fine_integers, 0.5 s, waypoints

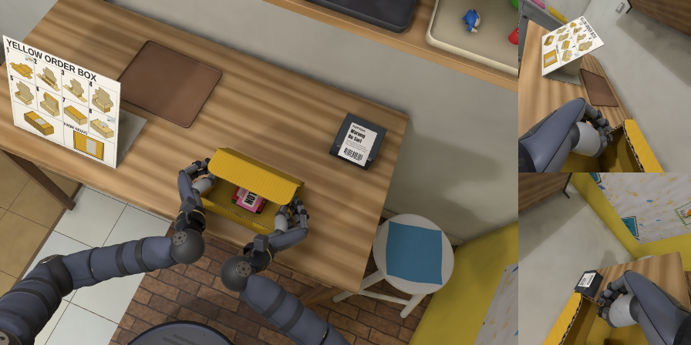R 571 -107 940, 94 25 -24, 21 -96 -16, 0, tips 15 39 124, 22 53 125, 4 55 126, -13 55 122, -27 50 110. L 585 100 942, 91 -33 -25, -29 -94 17, 0, tips 15 -38 124, 21 -52 125, 5 -54 125, -12 -53 122, -27 -50 110. Base. Camera 230 -85 1812, 40 8 -91, 36 -93 8
57084,-10709,94049,-22828,-1024,-17481,0,1525,3893,12431,2152,5280,12488,368,5477,12579,-1251,5461,12189,-2749,4968,10959,58495,10040,94234,22542,-1926,16951,0,1481,-3816,12384,2080,-5232,12518,454,-5371,12520,-1231,-5307,12199,-2736,-4974,10952,0,0,0

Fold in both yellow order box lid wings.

56479,-10502,91814,-22299,-1304,-17951,0,1720,5197,11982,2078,4733,12289,439,4746,12285,-1242,5221,12143,-2864,5021,10936,57651,9505,92103,21956,-2252,17373,0,1892,-5125,11981,2016,-4482,12230,394,-4963,12293,-1226,-4976,11988,-2741,-4969,10952,-12,0,-4
